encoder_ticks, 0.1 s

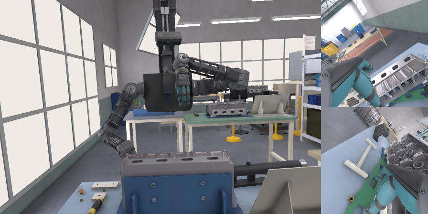R joints 15 34 -34 97 57 -57 -58, 499 -149 36, 26 -6 -96, 18 98 -1, 58, tips 15 -3 124, 15 97 125, 6 43 74, -10 40 66. L joints 98 31 -74 109 66 -97 73, 518 50 469, 0 0 -100, -100 0 0, 96, tips 15 12 123, 21 -106 124, 4 -106 125, -13 -107 122. Torso joints 377. Base. Camera 1583 -28 583, -99 -2 -12, -1 100 -5
2219,2433,1661,3156,2692,1398,1383,58,15,-3,124,15,97,125,6,43,74,-10,40,66,3161,2404,1203,3289,2804,940,2876,96,15,12,123,21,-106,124,4,-106,125,-13,-107,122,377,0,0,2048

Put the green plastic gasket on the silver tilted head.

2212,2418,1654,3182,2643,1413,1421,59,15,-3,124,15,98,125,6,43,74,-10,40,66,3161,2405,1203,3289,2804,939,2876,96,15,12,123,21,-106,124,4,-106,125,-13,-107,122,377,0,0,2048
